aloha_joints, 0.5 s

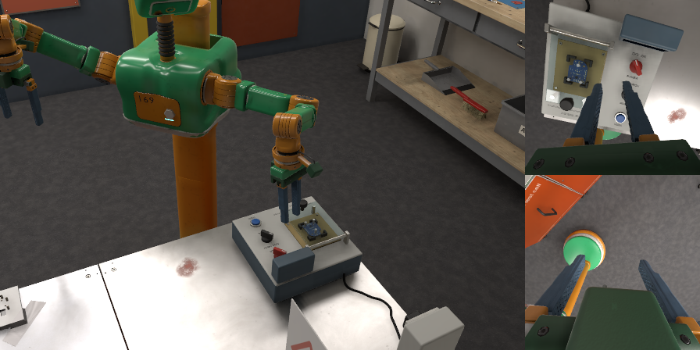R joints 137 48 -106 79 -63 115 -147, 346 -251 284, 0 0 -100, 0 -100 0, 80. L joints 104 83 -83 87 -97 106 66, 326 436 162, 9 13 -99, 90 -44 2, 30. Torso joints 684. Camera 1234 626 986, -76 -22 -61, -31 95 4
[1.815, 1.457, -1.448, 1.524, -1.701, 1.855, 1.148, 0.37, 2.399, 0.845, -1.849, 1.382, -1.094, 2.013, -2.573, 1.00, 0.684]

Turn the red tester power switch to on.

[1.737, 1.186, -1.473, 1.077, -1.674, 1.794, 1.188, 0.28, 2.399, 0.845, -1.849, 1.381, -1.093, 2.015, -2.573, 1.00, 0.684]
